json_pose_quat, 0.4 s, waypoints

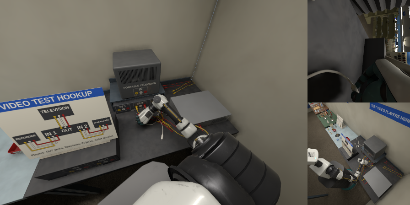R 444 -230 44, 57 33 -75, -51 86 0, 1, tips 15 35 124, 16 57 125, 7 45 65, -10 42 58, -21 41 52. Base. Head -38 45. Camera 67 -55 668, 53 -43 -73, -62 -79 1
{"arm": {"position": [0.444, -0.230, 0.044], "rotation": [0.342, -0.246, 0.902, 0.092], "gripper": 0.001, "thumb": [0.015, 0.035, 0.124], "index": [0.016, 0.057, 0.125], "middle": [0.007, 0.045, 0.065], "ring": [-0.010, 0.042, 0.058], "little": [-0.021, 0.041, 0.052]}, "base": [0.000, 0.000, 0.000], "head": [-0.667, 0.790]}

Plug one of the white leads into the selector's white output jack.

{"arm": {"position": [0.457, -0.246, 0.050], "rotation": [0.350, -0.139, 0.925, 0.054], "gripper": 0.000, "thumb": [0.016, 0.040, 0.123], "index": [0.017, 0.052, 0.124], "middle": [0.007, 0.044, 0.066]}}
